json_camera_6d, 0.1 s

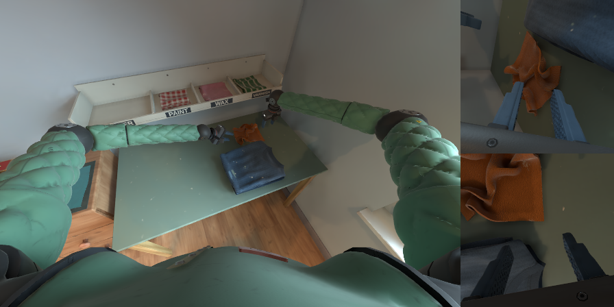R 247 -194 1016, -4 52 85, 88 -38 27, 63. L -6 -107 975, 69 3 72, -50 74 45, 35. Base. Head 0 52. Camera 1621, 0 -61 -79
{"right": {"position": [0.247, -0.194, 1.016], "rotation": [-0.465, -0.765, 0.445, 0.884, -0.380, 0.272], "gripper": 0.063}, "left": {"position": [-0.006, -0.107, 0.975], "rotation": [0.519, 0.677, -0.522, -0.505, 0.735, 0.452], "gripper": 0.035}, "base": [0.000, 0.000, 0.000], "head": [0.000, 0.906]}

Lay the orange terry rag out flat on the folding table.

{"right": {"position": [0.245, -0.185, 1.028], "rotation": [-0.443, -0.768, 0.463, 0.896, -0.364, 0.255], "gripper": 0.063}, "left": {"position": [-0.007, -0.101, 0.991], "rotation": [0.481, 0.694, -0.535, -0.518, 0.718, 0.465], "gripper": 0.035}, "base": [0.000, 0.000, 0.000], "head": [0.001, 0.905]}
